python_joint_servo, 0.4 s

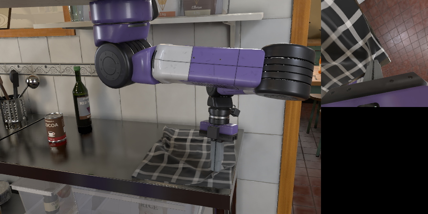R joints 61 91 -112 140 -100 83 -127, 574 -31 936, -14 -11 -98, 45 -89 3, 3. Torso joints 479. Camera 56 -740 1416, 41 86 -30, 90 -44 -5
arm.servo_j([1.068, 1.587, -1.961, 2.448, -1.740, 1.443, -2.217])
arm.gripper.move(0.003)
torso.move(0.479)

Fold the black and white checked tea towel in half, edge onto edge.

arm.servo_j([0.941, 1.559, -1.916, 2.427, -1.671, 1.515, -1.827])
arm.gripper.move(0.005)
